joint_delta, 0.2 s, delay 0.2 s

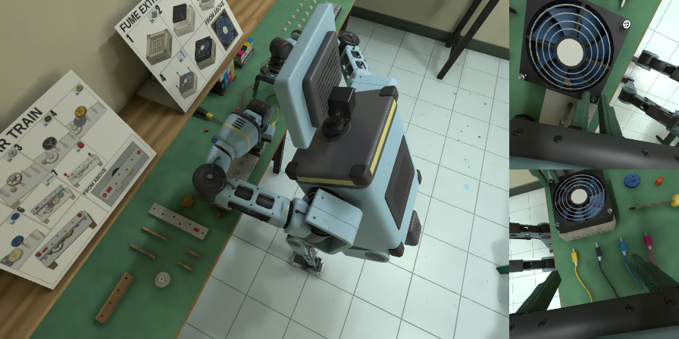R joints 109 65 -63 119 109 -80 -37, 451 -219 904, 1 50 -86, 100 0 1, 110. L joints 133 13 -90 112 99 -89 16, 394 -10 879, 0 0 -100, -99 -14 0, 15. Torso joints 302. Base. Camera 119 595 1892, 21 -43 -88, -90 -43 0

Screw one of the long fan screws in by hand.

L500500498500499501524500 B500500500
